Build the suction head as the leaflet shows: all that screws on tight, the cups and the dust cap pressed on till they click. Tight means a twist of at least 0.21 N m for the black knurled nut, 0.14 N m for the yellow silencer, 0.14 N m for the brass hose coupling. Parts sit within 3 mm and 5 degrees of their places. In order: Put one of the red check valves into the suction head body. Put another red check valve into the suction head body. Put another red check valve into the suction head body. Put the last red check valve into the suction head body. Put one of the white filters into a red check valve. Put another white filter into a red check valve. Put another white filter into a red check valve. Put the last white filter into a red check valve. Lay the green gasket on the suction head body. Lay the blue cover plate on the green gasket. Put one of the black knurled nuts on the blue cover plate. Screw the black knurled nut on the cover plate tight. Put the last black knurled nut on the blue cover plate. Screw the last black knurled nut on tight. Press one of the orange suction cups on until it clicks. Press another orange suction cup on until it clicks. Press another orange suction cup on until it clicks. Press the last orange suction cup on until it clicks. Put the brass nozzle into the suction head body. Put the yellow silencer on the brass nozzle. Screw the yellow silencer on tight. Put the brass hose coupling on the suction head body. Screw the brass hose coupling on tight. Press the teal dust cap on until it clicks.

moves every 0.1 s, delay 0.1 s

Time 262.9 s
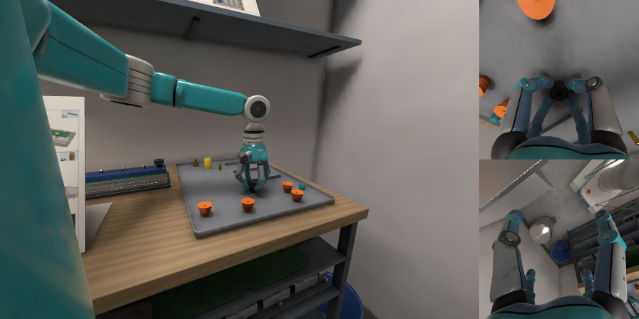C514 R603517257500600500435500576126t500427623i572500623m500572623r428500623e619467187 L512552377500600500408500460026t500520621i519500622m500481621r481500621e444483356 E550515

L499493500r510500495
L499488499t500495498i488500495m500510496
L499479499r511500495
L500472500i488500494m500511495
L500474500t500494498i487500494
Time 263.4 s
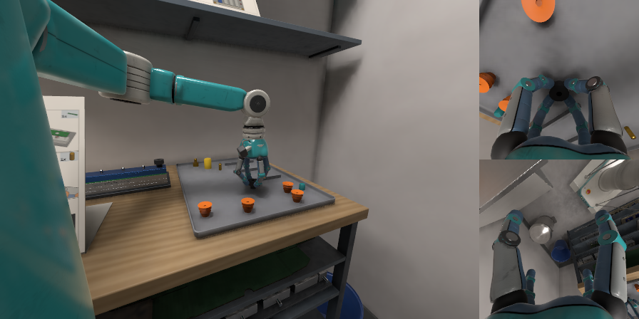C514 R603517257500600500435500576126t500427623i572500623m500572623r428500623e619467187 L512547377500600500408500460025t500520621i519500621m500481621r481500621e444481357 E550515

L499481499m500512495r512500495
L499489499t500494497r512500494
Lt500493497i486500493m500513494r513500494
hold
hold
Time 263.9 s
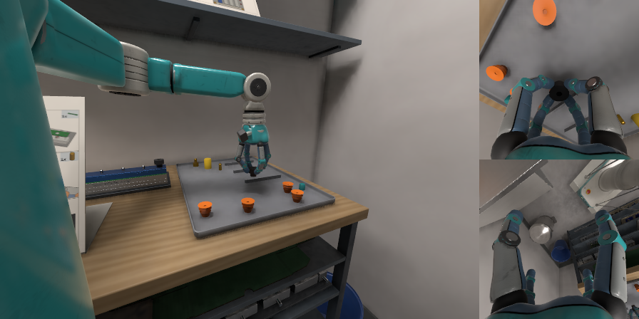C514 R603517257500600500435500576126t500427623i572500623m500572623r428500623e619467187 L512539377500600500408500460025t500519621i519500621m500481621r481500621e443478357 E550515

Lm500514493r514500493
L499497499t500492496i485500492
L497488498500502500500i484500492m500515493r515500493
L493478497500505500500
L481471493501508500500
L468469488501511500500
L457476487500512500500
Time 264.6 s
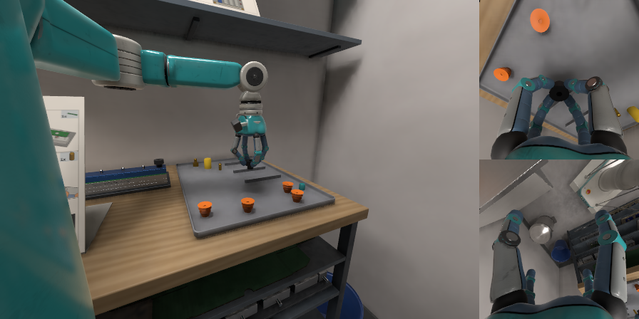C514 R603517257500600500435500576126t500427623i572500623m500572623r428500623e619467186 L508532376500600500406500467024t500519621i519500621m500481621r481500621e438474356 E550515

L451486488500512500500
L448493490500512500500
L447496492500513501500
L447498495500513501500
L447499498499512500500
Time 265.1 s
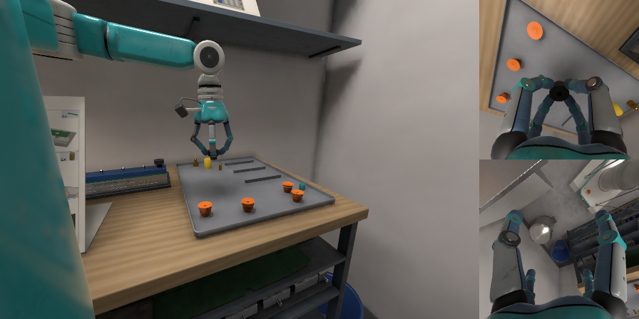C514 R603517257500600500435500576126t500427623i572500623m500572623r428500623e619467187 L482525370500600501401500490024t500519621i519500621m500481621r481500621e415461346 E550515

L447499500499512500500
L447498502500512501500
L448498504500512501500
L448498505500513500500e485480472
L447498507500513500500
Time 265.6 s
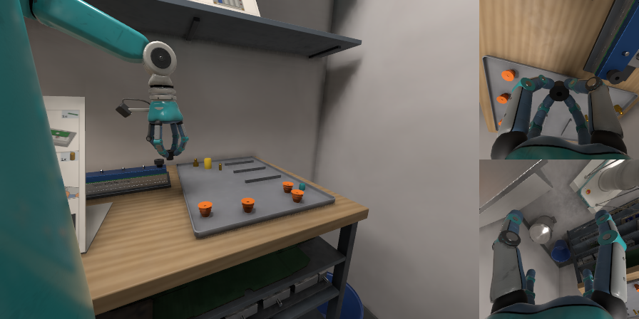C514 R603517257500600500435500576126t500427623i572500623m500572623r428500623e619467187 L453525371500600500401500512024t500519621i519500621m500481621r481500621e401444328 E550515

L447498507500512501500
L447499507500512501500
L449499507500512500500
L450498507500512500500
L454498506500511501500
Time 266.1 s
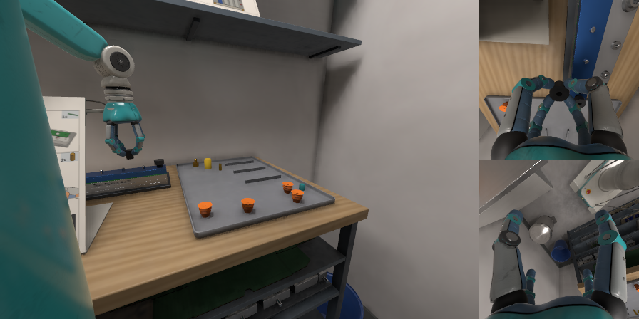C514 R603517257500600500435500576126t500427623i572500623m500572623r428500623e619467187 L425525374500600500406500535024t500519621i519500621m500481621r481500621e395438317 E550515

L467498504500508501500
L480499502500505500500
L490499501500503500500
L496498500
hold
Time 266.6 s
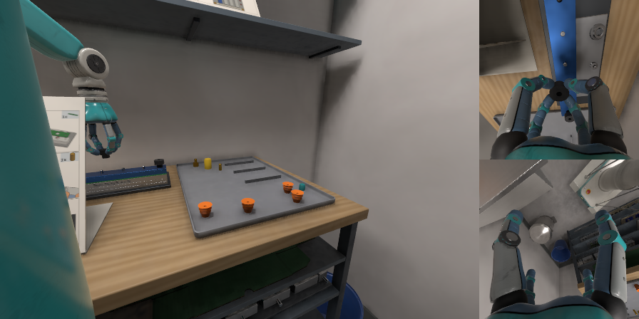C514 R603517257500600500435500576126t500427623i572500623m500572623r428500623e619467187 L409525376500600500412500547024t500519621i519500621m500481621r481500621e394438314 E550515

hold
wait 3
L501499500
hold
hold
hold
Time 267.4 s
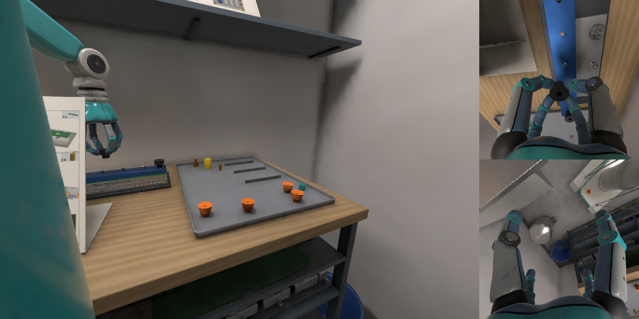C514 R603517257500600500435500576126t500427623i572500623m500572623r428500623e619467187 L409525376500600500412500547024t500519621i519500621m500481621r481500621e394438314 E550515

B496500500
Lm499515492 B484500500
B471500500
B465500500
B470500500
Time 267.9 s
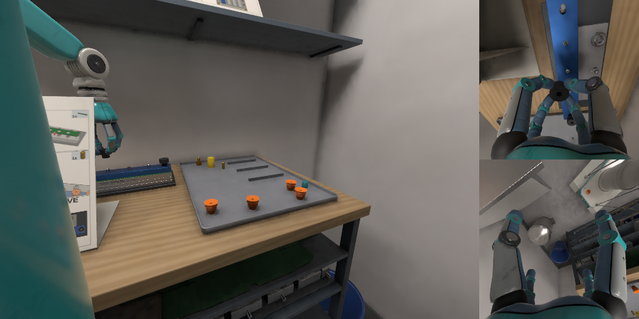C515 R603517257499600500435500576126t500427623i572500623m500572623r428500623e619467186 L409525376500600500412500547024t500519621i519500621m500481621r481500621e393438313 E550515

B484500500
hold
hold
L499498499
hold
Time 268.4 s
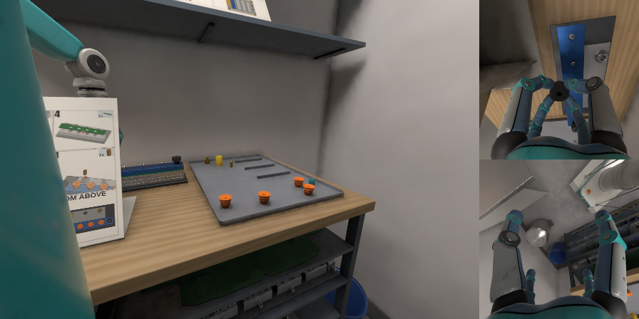C515 R603517257499600500435500576126t500427623i572500623m500572623r428500623e619467186 L409526376500600500412500547024t500519621i519500621m500481621r481500621e393438313 E550515

hold
hold
hold
hold
L489499500500502500500m499515492
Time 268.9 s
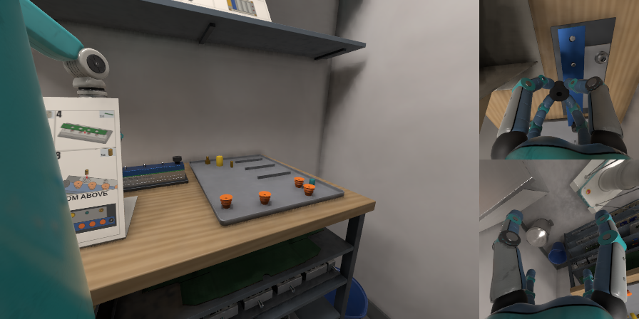C514 R603517257500600500435500576126t500427623i572500623m500572623r428500623e619467186 L409525376500600500412500547024t500519621i519500621m500481621r481500621e393438314 E550515

R500499500 L478499501500505500500m499515492
L466499502500508500500m499515492
L459500501501509500500m499515493
L467503500501507500500m499515493
L481505500500505500500m499515492
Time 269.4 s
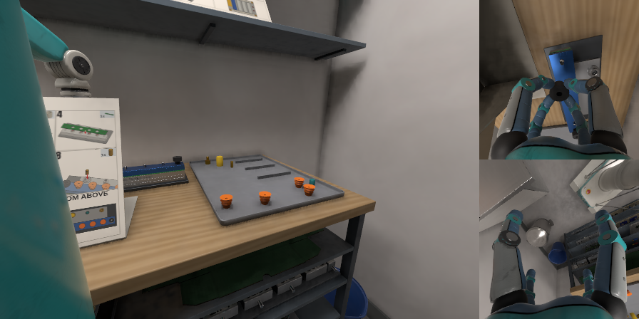C514 R603517257500600500435500576126t500427623i572500623m500572623r428500623e619467187 L395526377500600501417500556024t500519621i519500621m500482621r481500621e392439312 E550515

L493504500m499515492
L498500500m499515492r515501492
L499498500m498515492r515501492
Lm498515493
Lm498515493r515501493
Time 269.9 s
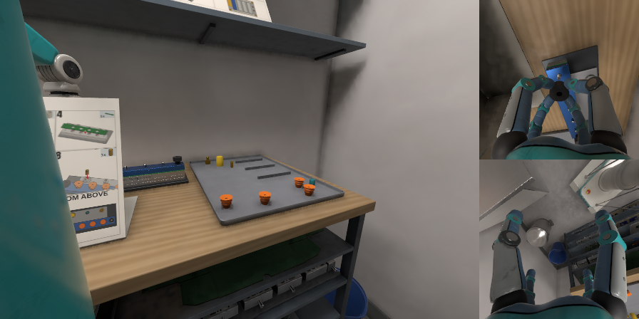C514 R603517257500600500435500576126t500427623i572500623m500572623r428500623e619467187 L390528377500600501420500560024t500519621i519500621m500482621r481500621e392440313 E550515

Lm498515493r515501493
L500501500i485501493m498515493r515501493
L500507499i485501492m498515492r515501492
L500510499i485501492m498515492r515501492
L501510499i485501492m498515492r515501492
L501508500i485501493m498515493r515501493
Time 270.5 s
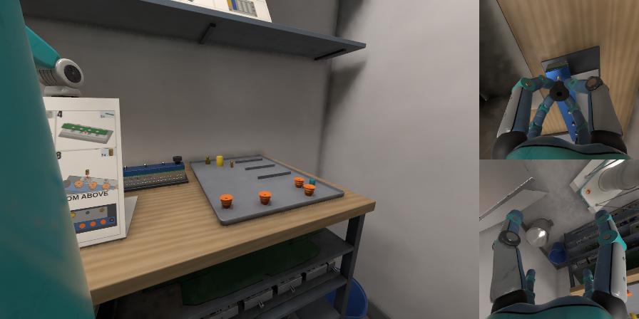C514 R603517257500600500435500576126t500427623i572500623m500572623r428500623e619467187 L391531377500600501420500560024t500519621i519500621m500482621r481500621e392441314 E550515

L500508500i485501493m498515493r515501493
L499508500i485501493m498515493r515501493
L499507500i485501492m498515492r515501492
L500505499i485501492m498515492r515501492
Li484501493m498515492r515501493
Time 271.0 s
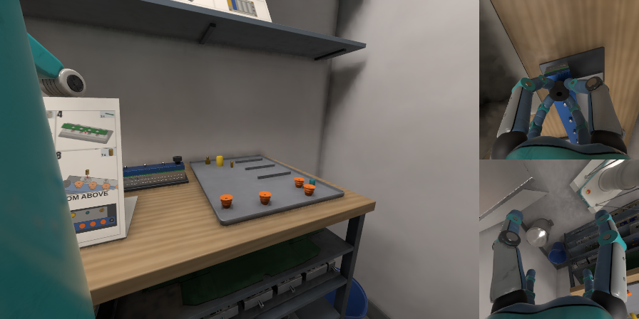C514 R603517257500600500435500576126t500427623i572500623m500572623r428500623e619467187 L391536377500600500420500560024t500519621i519500621m500481621r481500621e392442316 E550515

Li485501493m498515493r515501493
Li485501493m498515493r515501493
Li485501493m498515493r515501493
L500501500500511500500i485501493m498515493r515501493
L500501500500532500500i485501493m498515493r515501493
L500501499500546500500i485501493m498515493r515501493
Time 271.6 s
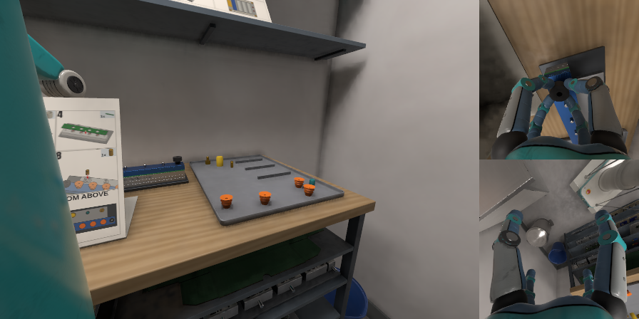C514 R603517257500600500435500576126t500427623i572500623m500572623r428500623e619467187 L391536377500600501424499564024t500519621i519500621m500482621r481500621e392443316 E550515

L500501499500551500500i485501493m498515493r515501493
L500501499500540500500i485501493m498515493r515501493
L500501499500520500500i485501493m498515493r515501493
Li485501493m498515493r515501493
Li485501493m498515493r515501493
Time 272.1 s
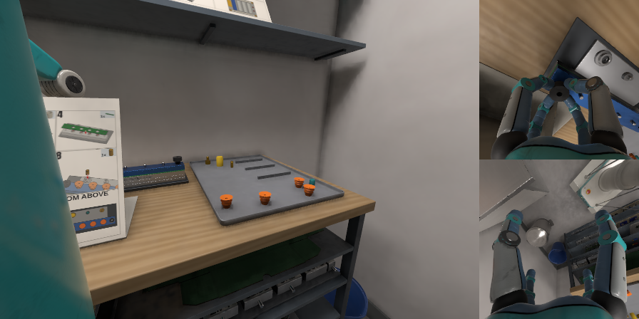C514 R603517257500600500435500576126t500427623i572500623m500572623r428500623e619467187 L391536377501600501483499599024t500519621i519500621m500482621r481500621e390444315 E550515

Li485501493m498515493r515501493
Lt500496499i492501497m499508497r508501497
Lt500499500i499500500m500501500r501500500
Lt500501500i501500500m500499500r499500500
Lt500503500i502500500m500497500r497500500
Lt500504500i503500500m500497500r497500500
Li503500500m500497500r497500500
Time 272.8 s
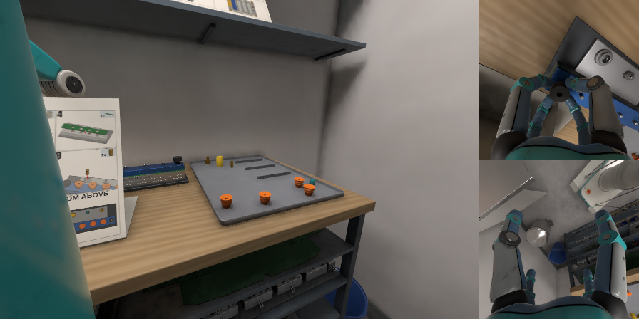C514 R603517257500600500435500576126t500427623i572500623m500572623r428500623e619467187 L391537377501600501484499599029t500522621i521500621m500479621r479500621e390445315 E550515

Lt500501500
Lt500502501i504500501m500496501r496500501
L499498500500487500500t500503501i504500501m500495501r496500501
L499498500499464500500t500504501i504500501m500495501r496500501
L499498500499449500500t500503501i503500501m500497501r497500501
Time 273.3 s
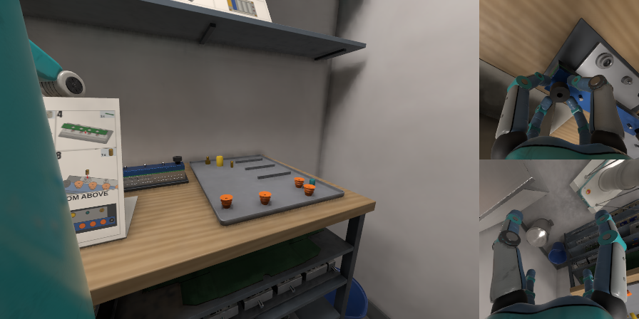C514 R603517257500600500435500576126t500427623i572500623m500572623r428500623e619467187 L391537377501600501469500595038t500526622i526500622m500474622r474500622e390444315 E550515

L499498500500445500500m500498501
L500498500500444500500i502500501
L500499500500443500500
L500499500500443499500
L500498499500444499500
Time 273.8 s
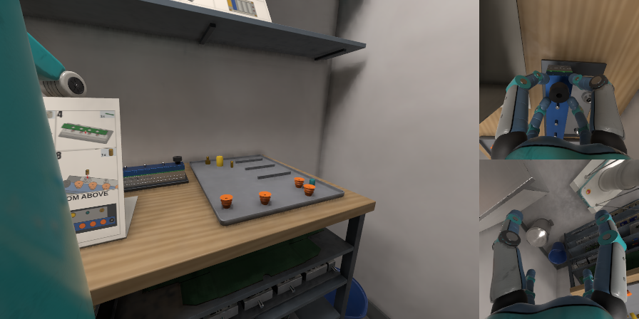C514 R603517257500600500435500576126t500427623i572500623m500572623r428500623e619467187 L391537377500600500402500520043t500529623i529500623m500472623r472500623e393442317 E550515

L499498499500444500500
L499499500499444500500
L500499500499444499500
L500499500500443499500
L500498499500443500500
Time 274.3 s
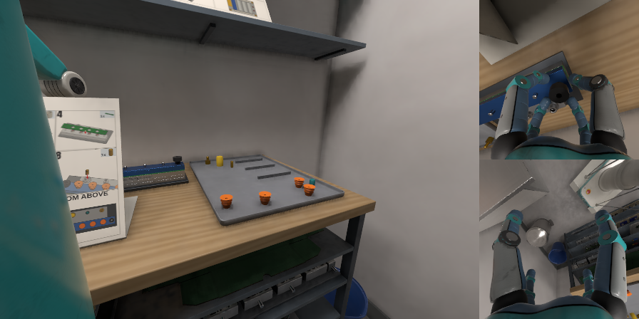C514 R603517257500600500435500576126t500427623i572500623m500572623r428500623e619467187 L390537377500600500436500423043t500529623i529500623m500472623r472500623e396440319 E550515

L500498499500444500500
L500499500500444500500
L500499500500443500500
L500499500500443499500
L500498499500444499500
